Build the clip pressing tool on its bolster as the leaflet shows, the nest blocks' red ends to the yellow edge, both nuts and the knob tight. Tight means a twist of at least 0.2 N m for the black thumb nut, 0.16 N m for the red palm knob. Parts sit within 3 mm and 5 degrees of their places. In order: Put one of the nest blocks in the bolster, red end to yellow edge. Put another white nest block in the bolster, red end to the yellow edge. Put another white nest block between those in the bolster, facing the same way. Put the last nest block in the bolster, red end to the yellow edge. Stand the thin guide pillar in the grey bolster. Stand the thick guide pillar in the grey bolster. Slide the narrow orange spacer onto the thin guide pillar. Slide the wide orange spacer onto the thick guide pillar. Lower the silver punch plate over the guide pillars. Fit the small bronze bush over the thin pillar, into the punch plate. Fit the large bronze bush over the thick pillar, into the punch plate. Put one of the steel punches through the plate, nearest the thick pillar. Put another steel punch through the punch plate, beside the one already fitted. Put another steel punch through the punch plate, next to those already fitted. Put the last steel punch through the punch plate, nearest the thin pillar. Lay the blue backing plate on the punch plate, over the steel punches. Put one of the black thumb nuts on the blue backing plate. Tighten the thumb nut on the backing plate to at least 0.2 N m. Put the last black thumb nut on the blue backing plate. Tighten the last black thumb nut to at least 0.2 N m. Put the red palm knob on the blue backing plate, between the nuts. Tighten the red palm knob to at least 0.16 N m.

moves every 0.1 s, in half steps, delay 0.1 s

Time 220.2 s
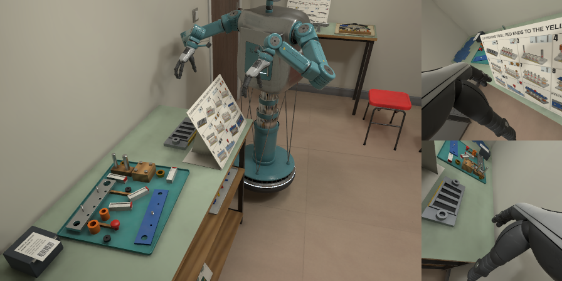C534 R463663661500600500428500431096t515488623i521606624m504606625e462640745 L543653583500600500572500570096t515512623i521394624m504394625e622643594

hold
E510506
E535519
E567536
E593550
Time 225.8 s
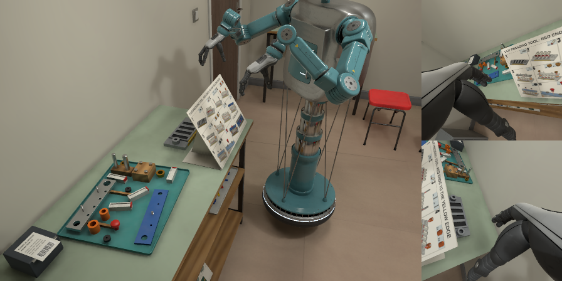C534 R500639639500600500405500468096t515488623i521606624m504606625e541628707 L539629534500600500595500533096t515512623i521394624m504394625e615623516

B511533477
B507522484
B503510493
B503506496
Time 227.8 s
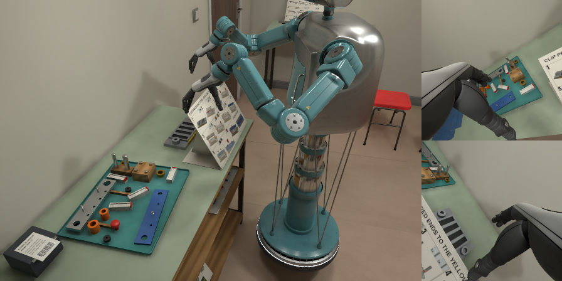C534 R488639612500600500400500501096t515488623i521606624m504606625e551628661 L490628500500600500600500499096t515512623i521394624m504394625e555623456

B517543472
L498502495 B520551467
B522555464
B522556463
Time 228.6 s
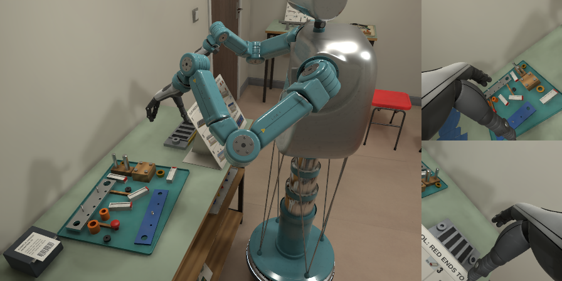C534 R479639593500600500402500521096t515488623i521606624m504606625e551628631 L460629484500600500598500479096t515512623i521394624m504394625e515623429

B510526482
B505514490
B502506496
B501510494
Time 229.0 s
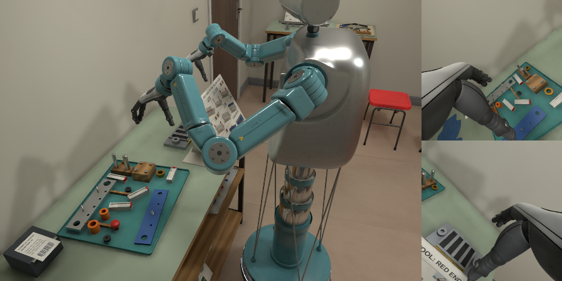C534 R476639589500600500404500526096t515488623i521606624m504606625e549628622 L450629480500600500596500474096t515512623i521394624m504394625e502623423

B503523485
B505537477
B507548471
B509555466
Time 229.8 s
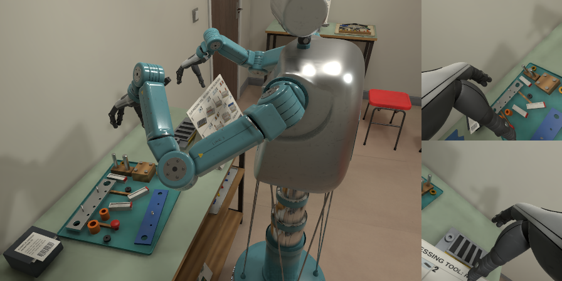C534 R474639574500600500409500541096t515488623i521606624m504606625e551628596 L431629471500600500591500459096t515512623i521394624m504394625e474623406

B508545471
B506535478
B503523485
B501510493
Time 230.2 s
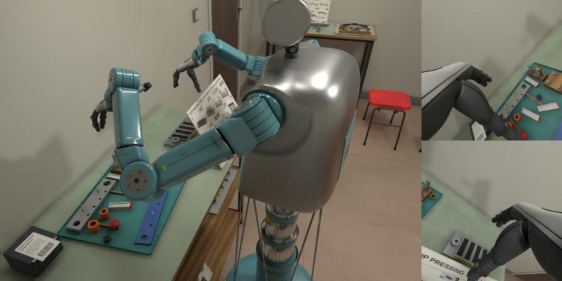C534 R470639565500600500413500549096t515488623i521606624m504606625e550628580 L419629466500600500587500451096t515512623i521394624m504394625e455623398

hold
hold
hold
hold
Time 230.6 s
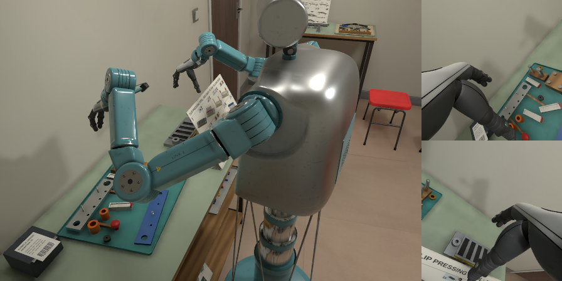C534 R471639565500600500413500550096t515488623i521606624m504606625e550628578 L418629467500600500587500450096t515512623i521394624m504394625e453623397

hold
hold
hold
hold
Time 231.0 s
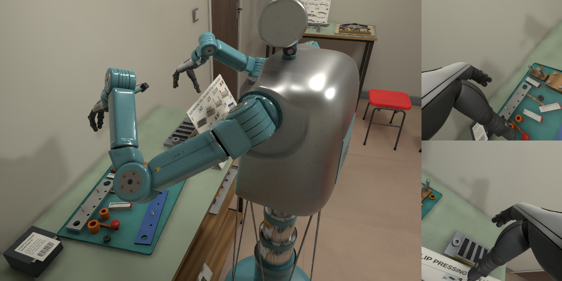C534 R471639565500600500413500550096t515488623i521606624m504606625e550628578 L418629466500600500587500450096t515512623i521394624m504394625e453623397

hold
hold
Li501500500
Lm501500500
Li502500500m502500500
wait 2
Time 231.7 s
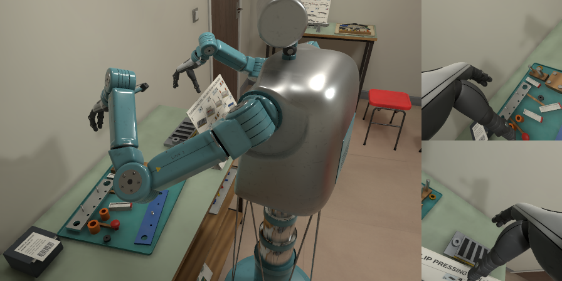C534 R470639564500600500413500550096t515488623i521606624m504606625e550628578 L418629466500600500587500450096t515512623i523395624m506394625e453623397

hold
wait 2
L501528508500504500500t500496501i500507501m500504500
L504558516500508500500t500491501i500513501m500510500
L504588524500512500500t500488501i501514501m500512500
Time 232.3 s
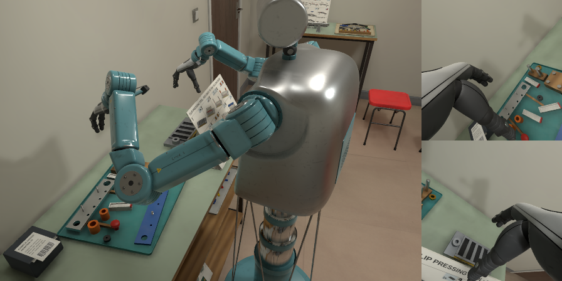C534 R470639565500600500413500550096t515488623i521606624m504606625e550628578 L418633468500600500586500448096t515510624i523399625m506396625e454624397

L505608528500514500500t500487500i501511500m500512500
L507620529500516500500t500488500i500511500m500512500
L509622529500516500500t500488500i500511500m500512500
L509624529502516500500t500487500i500511500m500512500
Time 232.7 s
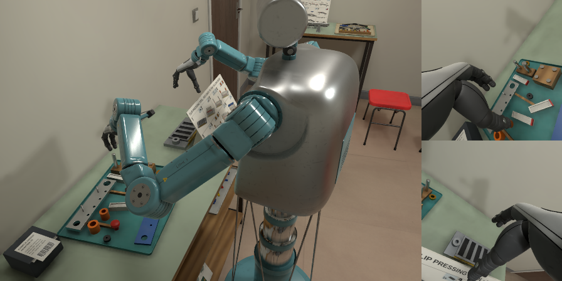C534 R470639565500600500413500550096t515488623i521606624m504606625e550628578 L419659474500600499579499438061t515492624i524417626m506414625e461636395

L509624529502516502500t500489500i500510500m500512500
L507622529500518502500t500491500i500505500m500505500
L507620531500518500500t500498500i500504500m500505500
L507620529500516500500t500497500m500503500
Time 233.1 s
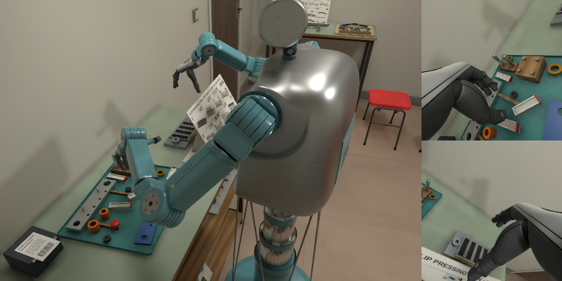C534 R470639564500600500413500550096t515488623i521606624m504606625e550628578 L421682480500600499571499430041t515481624i524426626m506424625e466643396

L507614527502514502500i500503499
L506592519502512502500t501488498i499506499m500506499
L503566512500508500500t500498500i500501500m500501500
L501534506500504500500t500502500i500498500
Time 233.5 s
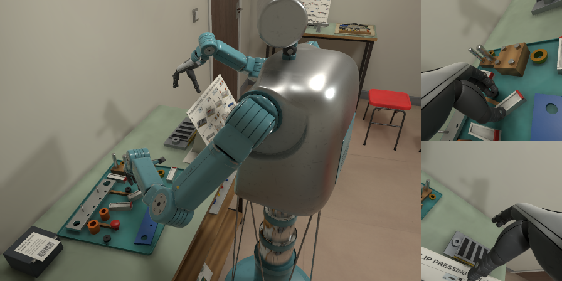C534 R470639564500600500413500550096t515488623i521606624m504606625e550628578 L422706485500600499563499423029t516474624i523431625m506430625e471650403

Lt499505501
Li500498500
hold
L498502500
L498512502
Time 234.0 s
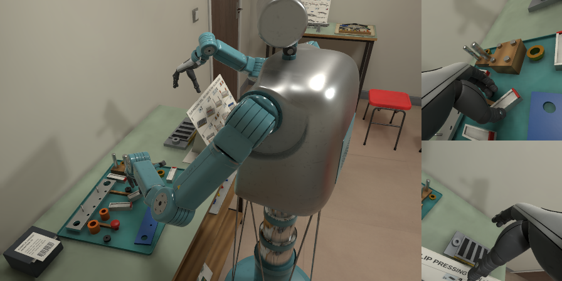C534 R470639564500600500413500550096t515488623i521606624m504606625e550628578 L422707485500600500563500422036t515479625i524428625m506428625e471650403

L496522502
L498526502
L500524500
L502516500
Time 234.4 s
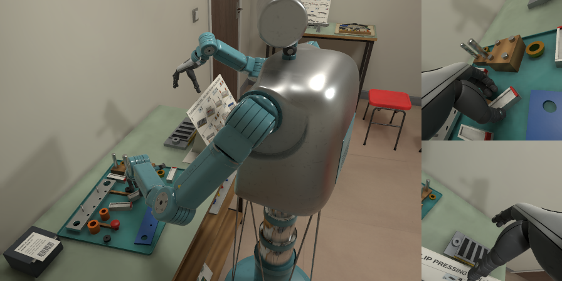C534 R470639565500600500413500550096t515488623i521606624m504606625e550628578 L422711486500600500563500422036t515479625i524428625m506428625e472651405

hold
L500500500
hold
Lt500496500i500502500m500503500
Lt500494500i500504500m500505500
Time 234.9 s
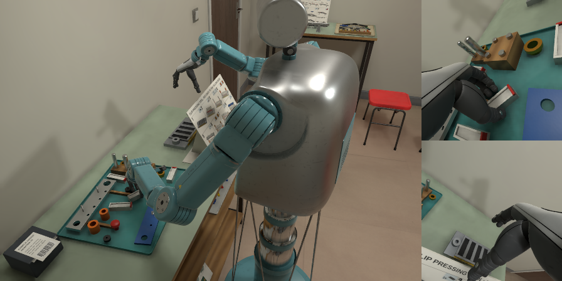C534 R470639565500600500413500550096t515488623i521606624m504606625e550628578 L422713486500600500563500422036t515479625i524428625m506428625e473651405

Lt500494500i500504500
Lt500494500i500504500m501505500
Lt500495500i500504500m501505500
Lt500495500i500504500m500505500
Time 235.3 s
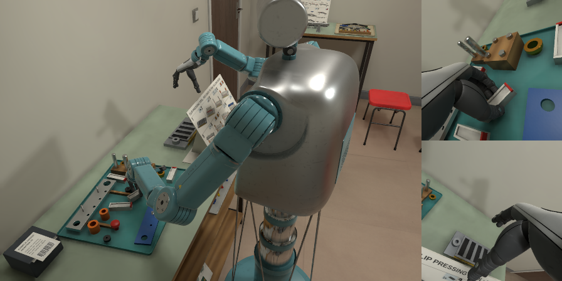C534 R470639565500600500413500550096t515488623i521606624m504606625e550628578 L422713486500600500563500422024t515472625i524433625m506434625e473651405

Lt500500499i500499500m500505500
Lt500495498i500501499m500502499
Lt501488497i499504499m500504498
Lt501482495i499507498m499506497
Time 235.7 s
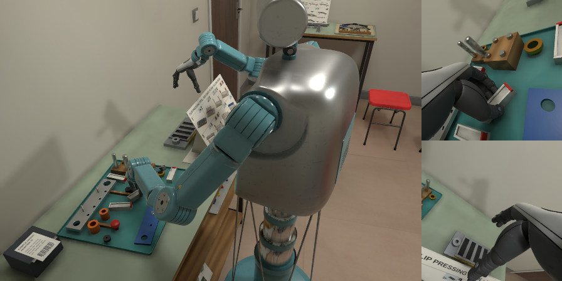C534 R470639565500600500413500550096t515488623i521606624m504606625e550628578 L422713486500600500563500422021t516471624i524434625m507436626e473651405

Lm499507497
Li499508498
L500496500m500508497
L500488500
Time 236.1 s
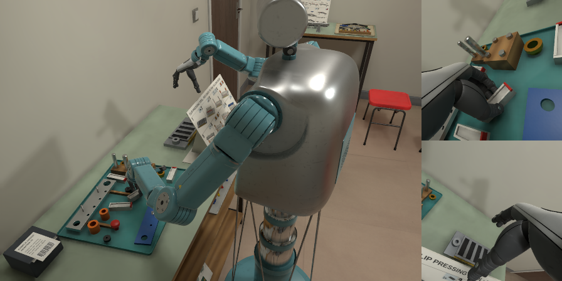C534 R470639565500600500413500550096t515488623i521606624m504606625e550628578 L422713486500600500563500422019t516470624i523434625m506437625e473651405

L500472500
L500458500
L500470498
L498488498
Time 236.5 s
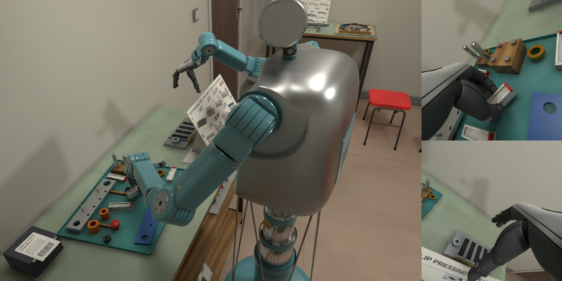C534 R470639565500600500413500550096t515488623i521606624m504606625e550628578 L422707485500600500563500422019t515470624i523435625m507437625e472650403

hold
hold
L502472500e489488491
L502438500
